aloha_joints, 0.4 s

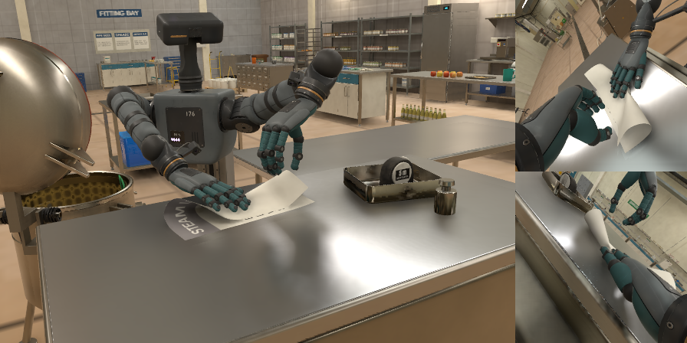R joints 111 -20 -136 53 -162 -19 -64, 499 264 1125, 11 32 -94, 31 89 34, 30, tips 56 104 75, 27 143 97, 4 154 101, -17 145 97, -40 123 86. L joints -46 124 48 45 140 -81 -62, 499 422 1257, 6 4 -100, -72 69 -2, 39, tips 15 -21 124, 21 -74 125, 4 -75 125, -13 -75 122, -27 -77 109. Torso joints 846. Camera 1368 670 1509, -91 -32 -28, -32 95 -4
[-0.805, 2.162, 0.831, 0.788, 2.451, -1.410, -1.076, 0.41, 0.015, -0.021, 0.124, 0.021, -0.074, 0.125, 0.004, -0.075, 0.125, -0.013, -0.075, 0.122, -0.027, -0.077, 0.109, 1.938, -0.342, -2.375, 0.922, -2.834, -0.335, -1.124, 0.31, 0.056, 0.104, 0.075, 0.027, 0.143, 0.097, 0.004, 0.154, 0.101, -0.017, 0.145, 0.097, -0.040, 0.123, 0.086, 0.846]

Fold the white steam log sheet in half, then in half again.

[-0.585, 1.989, 0.737, 1.163, 2.378, -1.380, -0.987, 0.40, 0.015, -0.020, 0.124, 0.021, -0.073, 0.125, 0.004, -0.075, 0.125, -0.013, -0.075, 0.122, -0.027, -0.077, 0.109, 1.940, -0.356, -2.396, 0.908, -2.834, -0.353, -1.105, 0.28, 0.055, 0.104, 0.075, 0.027, 0.142, 0.098, 0.003, 0.148, 0.108, -0.017, 0.145, 0.097, -0.040, 0.123, 0.086, 0.846]
